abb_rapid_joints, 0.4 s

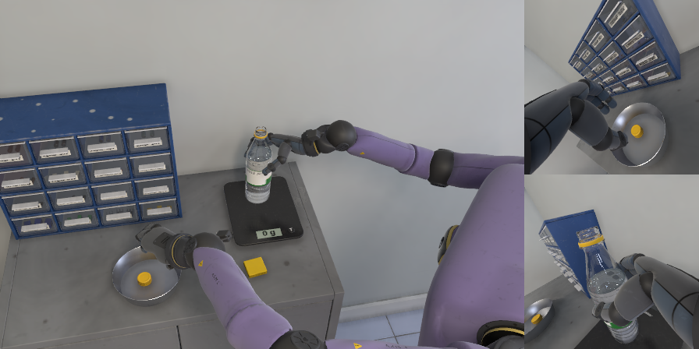R joints 63 15 -41 82 -148 51 -99, 696 -41 152, 29 79 -53, 95 -32 5, 50, tips 22 10 105, 26 76 106, 7 76 106. L joints 114 40 -120 77 61 -32 60, 722 290 131, 32 -3 -95, -95 4 -32, 44, tips 16 -10 106, 26 -70 106, 7 -70 106. Torso joints 320. Camera 179 756 997, 40 -62 -68, -83 -55 2
T_ROB_R: MoveAbsJ [62.7,15.4,-41.0,82.2,-147.6,51.3,-98.8], vmax, fine, tool0;
T_ROB_R: g_MoveTo 50.1;
T_ROB_R: Set_thumb [21.6,10.4,105.3];
T_ROB_R: Set_index [26.3,76.1,106.5];
T_ROB_R: Set_middle [7.2,76.2,106.5];
T_ROB_L: MoveAbsJ [113.9,40.0,-119.8,76.6,60.6,-32.0,59.7], vmax, fine, tool0;
T_ROB_L: g_MoveTo 43.9;
T_ROB_L: Set_thumb [16.3,-10.2,105.6];
T_ROB_L: Set_index [26.3,-69.8,106.3];
T_ROB_L: Set_middle [7.2,-69.8,106.3];
Set_torso [320.0];

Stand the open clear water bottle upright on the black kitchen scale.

T_ROB_R: MoveAbsJ [63.0,15.4,-40.9,82.5,-147.6,51.7,-98.7], vmax, fine, tool0;
T_ROB_R: g_MoveTo 34.9;
T_ROB_R: Set_thumb [23.6,59.4,83.3];
T_ROB_R: Set_index [26.3,39.5,94.4];
T_ROB_R: Set_middle [7.2,56.2,103.5];
T_ROB_L: MoveAbsJ [123.9,57.7,-121.5,101.0,57.7,-26.2,53.0], vmax, fine, tool0;
T_ROB_L: g_MoveTo 43.6;
T_ROB_L: Set_thumb [16.3,-9.9,105.6];
T_ROB_L: Set_index [26.3,-69.9,106.1];
T_ROB_L: Set_middle [7.2,-70.3,106.4];
Set_torso [318.0];
